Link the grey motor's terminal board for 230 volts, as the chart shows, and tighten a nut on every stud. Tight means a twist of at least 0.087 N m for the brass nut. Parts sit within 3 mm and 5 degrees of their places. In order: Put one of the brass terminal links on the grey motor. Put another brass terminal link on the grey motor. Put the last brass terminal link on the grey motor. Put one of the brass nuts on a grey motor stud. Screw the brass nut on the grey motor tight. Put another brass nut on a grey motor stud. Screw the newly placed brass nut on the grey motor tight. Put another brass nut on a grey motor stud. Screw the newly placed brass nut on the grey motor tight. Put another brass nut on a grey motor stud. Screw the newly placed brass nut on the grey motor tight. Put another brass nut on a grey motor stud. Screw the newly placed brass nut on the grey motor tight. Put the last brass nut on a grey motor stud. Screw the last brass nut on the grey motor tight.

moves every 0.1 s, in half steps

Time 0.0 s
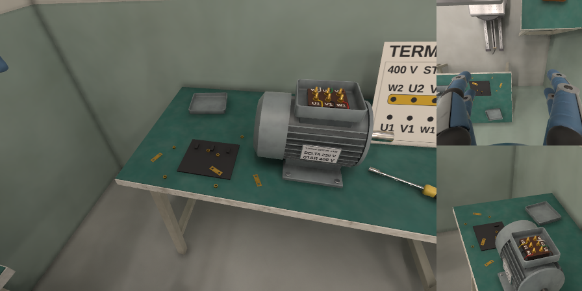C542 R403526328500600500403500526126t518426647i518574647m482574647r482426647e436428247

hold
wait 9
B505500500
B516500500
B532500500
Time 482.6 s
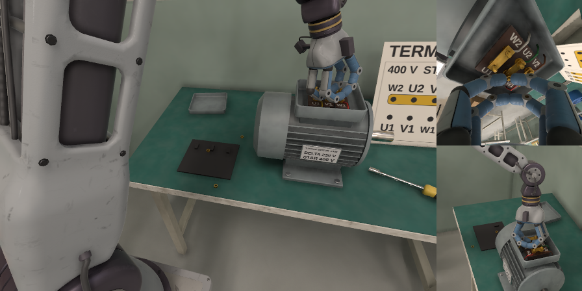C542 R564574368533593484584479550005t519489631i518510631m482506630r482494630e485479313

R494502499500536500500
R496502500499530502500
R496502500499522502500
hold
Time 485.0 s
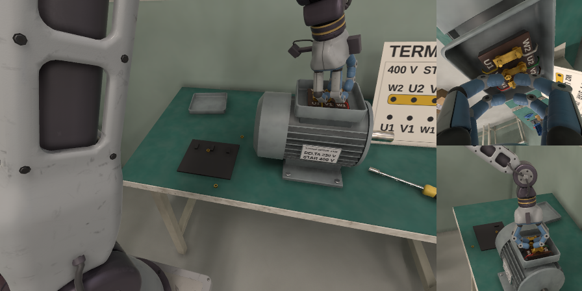C542 R565574369537593501551479584014t519485630i518515630m482514630r482486630e483476307

R506498510500416500500
R504500509500422500500
R502500510502424501500
R501500507500424500500
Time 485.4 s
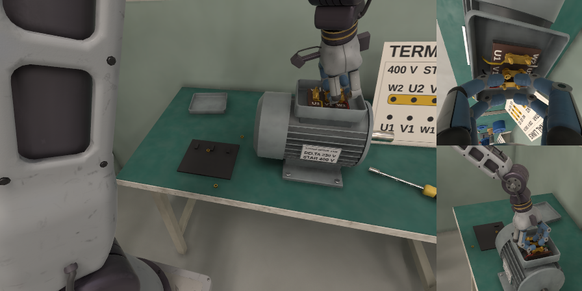C542 R566573372530593521496479598014t519485630i518515630m482514630r482486630e483474303

R501500507500424500500
R500500509500426500500
R497500510500426500500
R495500509501432498500
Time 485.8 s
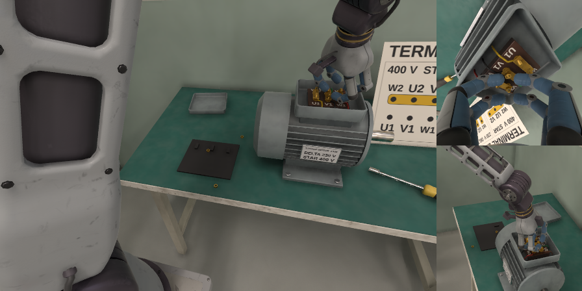C542 R565573374515593534445479581014t519485630i518515630m482514630r482486630e487475302

R497504505502454501500
R499506502502478501500
R498504499500492500500
hold
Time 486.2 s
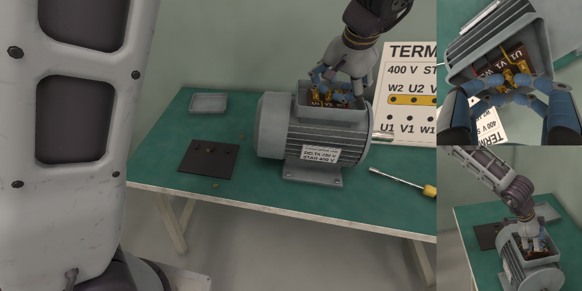C542 R564574375507593537429479567014t519485630i518515630m482514630r482486630e490477302

hold
hold
Rt500504500i500496500m500496500r500504500
R502502501t500505500i500495500r500505500
Rm500496500
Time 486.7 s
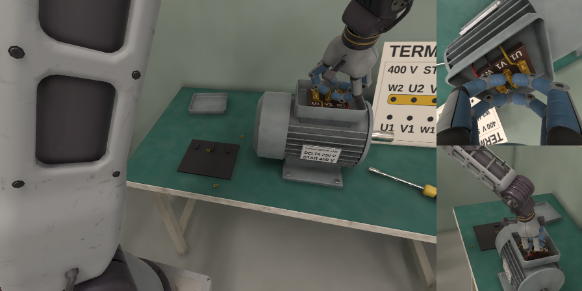C542 R564574375507593537429479567007t519489630i518511630m482511630r482489630e490477302

Rt500501500i500495500m500495500r500505500
Rt500498500i500495500r500505500
Ri500501500m500495500r500505500
Rt500501500i500499499m500499500r500501500
R500502500t500503499i500496498m500497498r500503498
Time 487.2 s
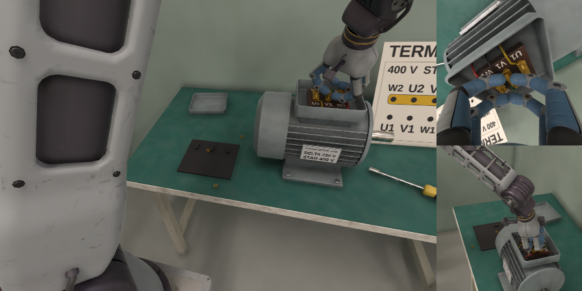C542 R564574375507593537429479567005t519488630i518510630m482507631r482493631e490477302

Rt500505498i500494497m500496496r500504496
Rm500495497
Rm500496498r500504498
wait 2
R500500500500502500500
R501500498500510500500
R502500496500520500500
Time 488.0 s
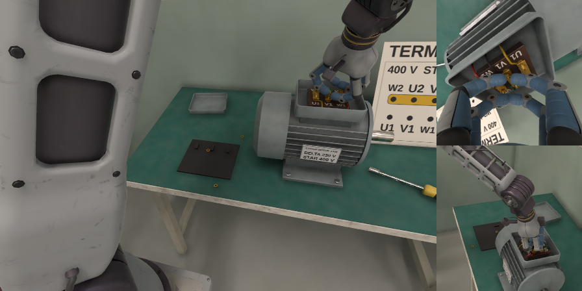C542 R565574375508593536431479569005t519489630i518510631m482506630r482494630e490477302

R502500496500530500500
R502500496500536500500
R502502496500536500500
R500502496500536500500
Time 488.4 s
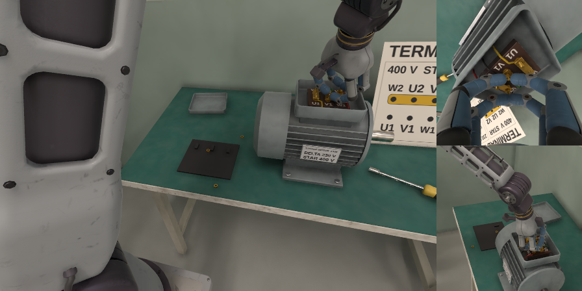C542 R565574374516593533449479584005t519489630i518510631m482506630r482494630e487475302

R500500496500536500500
R501500494500536500500
R501500494500538500500
R500500496500538500500
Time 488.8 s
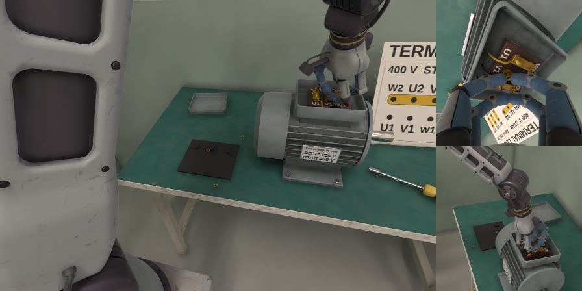C542 R566574373525593528474479594005t519489630i518510631m482506630r482494630e484474302

R500500496500536500500
R500500496500536500500
R499500497500538500500
R497500496499538502500
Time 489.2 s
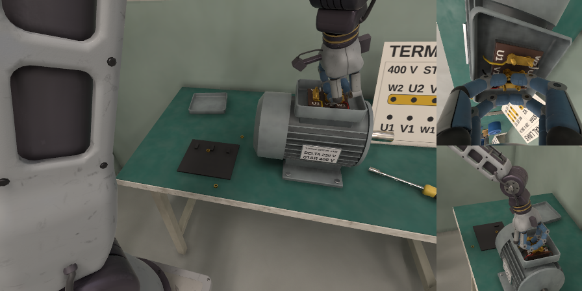C542 R566574372531593520501479598005t519489630i518510631m482506630r482494630e483474303

R497500496499536502500
R497500496500536500500
R497502496500538500500
R497502496500538500500
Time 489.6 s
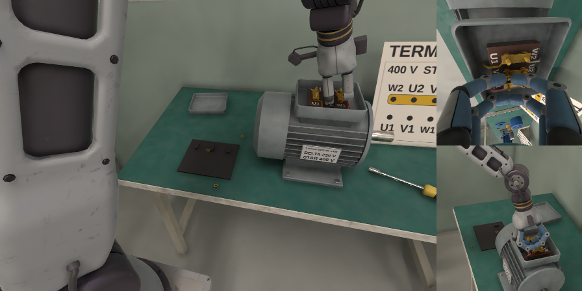C542 R566574370535593511527479594005t519489630i518510631m482506630r482494630e482475305

R496502498500536500500
R496502498500536500500
R495502497500538500500
R495502497499538502500
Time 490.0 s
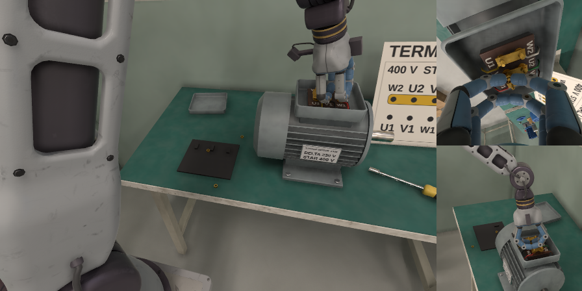C542 R565574369537593501552479583005t519489630i518510631m482506630r482494630e482476307

R495502497499536502500
R495502497500536500500
R495500497500538500500
R495500497499538502500
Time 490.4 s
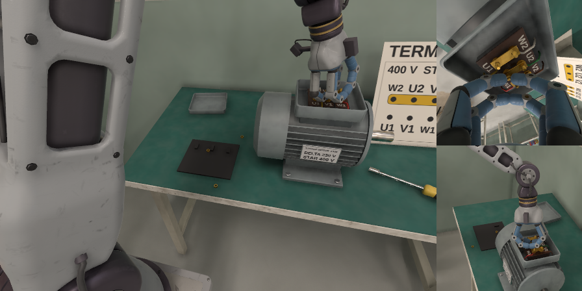C542 R564574368535593491573479565005t519490630i518510631m482506630r482494630e484477310

R496500500499536502500t500503499i500492496
R496500500500536500500
R496502500500536500500
R496502500500534500500
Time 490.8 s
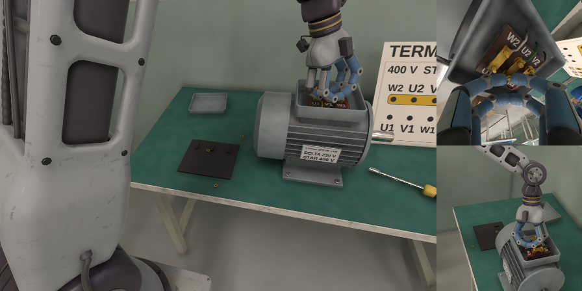C542 R563574368531593481588479543004t519489631i518510631m482506630r482494630e486479314

R496502500500530500500
R497502501500522500500
R497502501499512502500
hold
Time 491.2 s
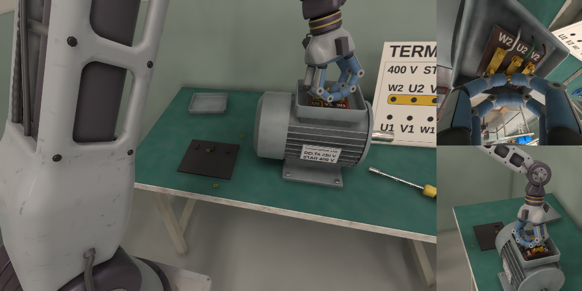C542 R562574367527593476594480528004t519490631i518510632m482506630r482494630e487481316

R500502500500500500500
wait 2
Rt500502499i500495497m500497499r500503499
Rt500501500i500499500m500499500r500501500
Rt500499500i500501500m500501500r500499500
hold
Rt500498500i500502500m500501499r500499499
R500500500t500498500m500501499r500499499
Rt500496500i500505500m500504500r500496500
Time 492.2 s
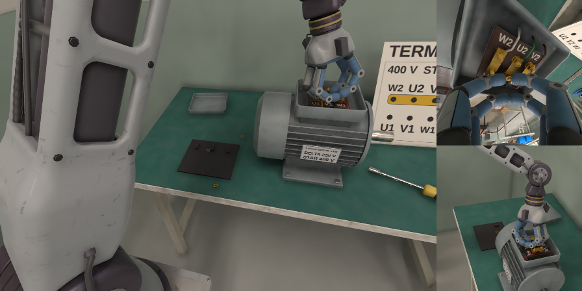C542 R562575367527593476594480528008t519488631i518512632m482508629r482492630e487481316

Rt500496500
Ri500503500
Rt500499500m500503500r500496500
R500498500500498500500t500501500m500503500r500497500
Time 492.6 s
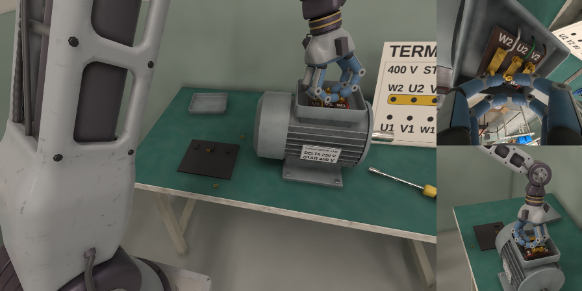C542 R562574367527593476594480528015t519484631i518515631m482512630r482488630e487481316

R502496501500492500500i500499499
R504494502500480500500m500502501
R506498501500458500500
R506500501500434500500
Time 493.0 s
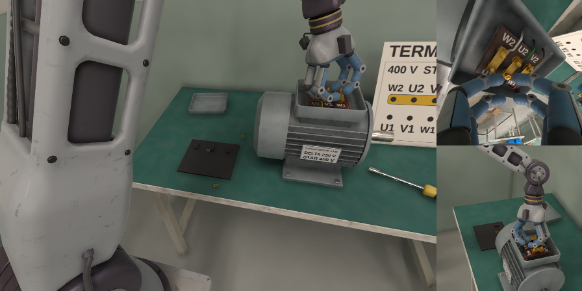C542 R563574368531593481588480544014t519485631i518515631m482514630r482486630e486479314

R510498503501416498500
R511498506501408498500
R510498507500410500500
R507500508500414500500
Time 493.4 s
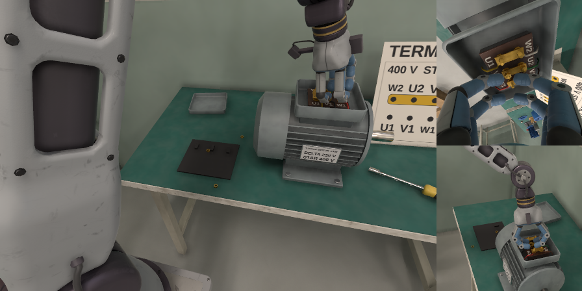C542 R565574370536593504544480587013t519485631i518515631m482514631r482486630e482475307

R504500509500420500500
R502498508501424498500r500499500
R502500508501424498500
R500502509500424500500
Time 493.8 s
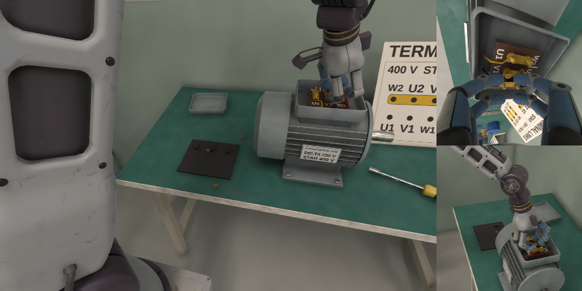C542 R566573372529593523489479597013t519485631i518515631m482514631r482486630e483474302

R500502509500424500500
R498500508500426500500
R497500510500426500500
R496504507502442501500
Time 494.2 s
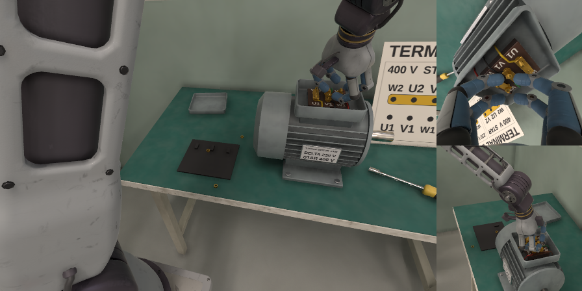C542 R565574374513593535440479577013t519485631i518515631m482514631r482485630e488476302

R498508504502466501500
R500506500500486500500
hold
hold
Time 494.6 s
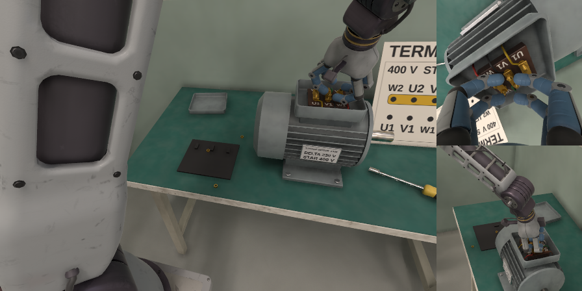C542 R565575375507593537429479567013t519485631i518515631m482514631r482485630e490477302

Rt500501500m500499500
R497500501t500504500i500496500m500496500r500504500
Rt500505500i500495500m500495500
R499500502t500505500i500495500m500495500r500505500
Rt500504500i500495500m500495500r500505500
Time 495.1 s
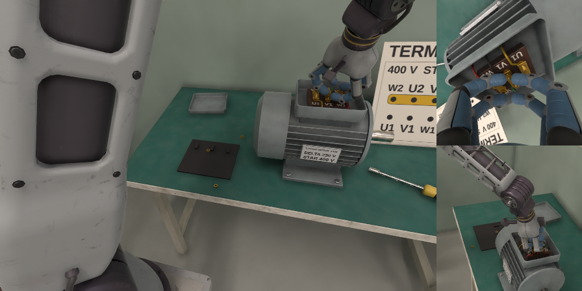C542 R564575375507593537429479567006t519489631i518511631m482510631r482489630e490477302

Rt500498500i500499500m500495500
Ri500500499m500495499r500505500
Rt500501499i500498499m500499500r500501500
Rt500504498i500495498m500497498r500503498
Rt500505498i500494497m500496497r500504497
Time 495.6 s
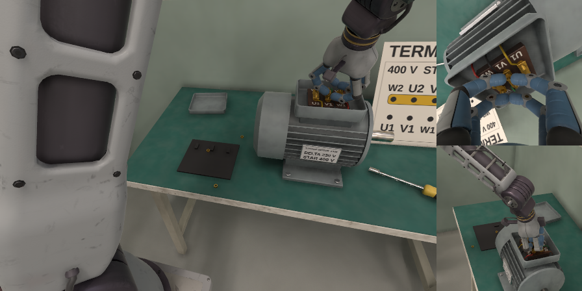C542 R564575375507593537429479567005t519489631i518510630m482506630r482493630e490477302

R500500500i500494497
hold
Rm500496498
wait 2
R500500500500502500500
R500500500500510500500
R501500498500520500500
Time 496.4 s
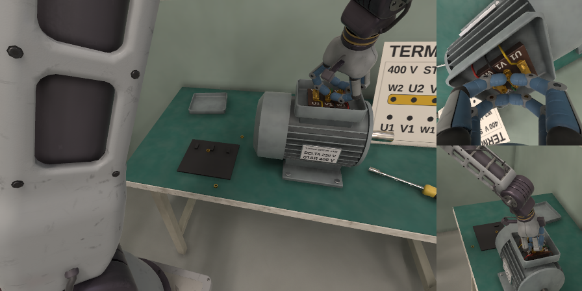C542 R565575375509593536432479570005t519489631i518510630m482506630r482493630e490477302

R502500496500530500500
R500500496500536500500
R500500496500536500500
R500500496500536500500
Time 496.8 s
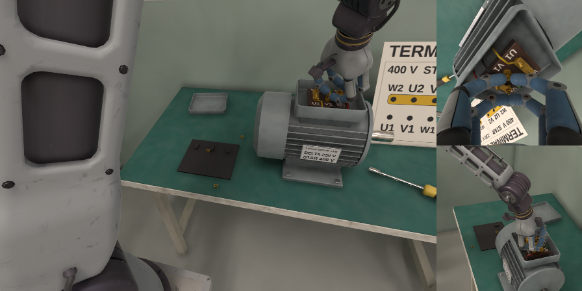C542 R565575374517593533452479585005t519489631i518510631m482506630r482493630e487475302

R502500496500538500500
R502500496500538500500
R500500496500536500500
R500500496500536500500
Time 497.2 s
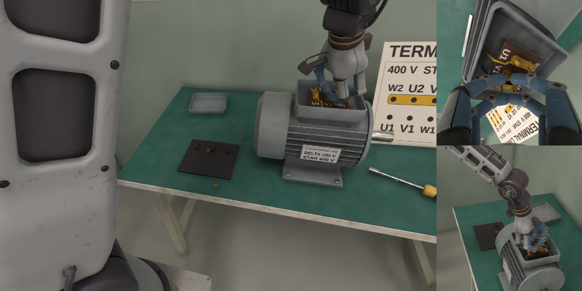C542 R566575373526593527477479595005t519489631i518510631m482506630r482493630e484474302

R500500496500538500500
R500500496500538500500
R499500497500536500500
R497502496499536502500
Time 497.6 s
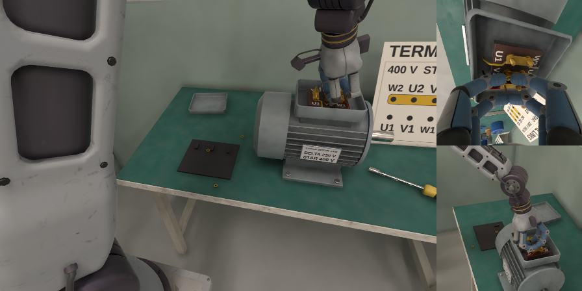C542 R566575372532593519504479598005t519489631i518510631m482506630r482493630e483474303

R497502496499538502500
R497502496500538500500
R497502496500536500500
R497502496500536500500
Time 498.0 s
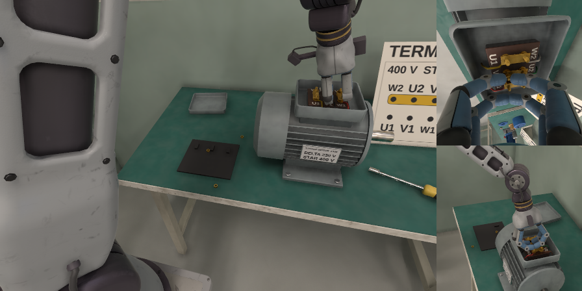C542 R566575370536593510530479593005t519489631i518510631m482506630r482493630e482475305

R497500496500538500500
R497500496500538500500
R497500496499536502500
R497502496499536502500
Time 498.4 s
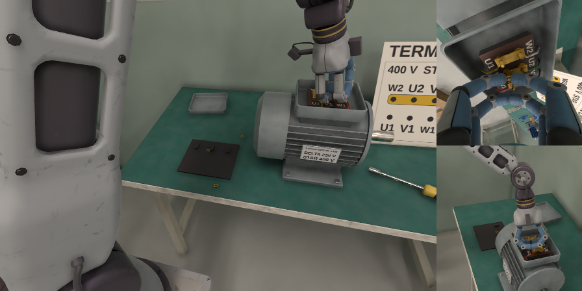C542 R565575369536593499555479581005t519489631i518510631m482506630r482493630e483476308

R495502497500538500500i500495498m500498499r500502499
R495500497500538500500
R495500497500536500500i500494497m500497498r500503498
R494502499500536500500m500496498
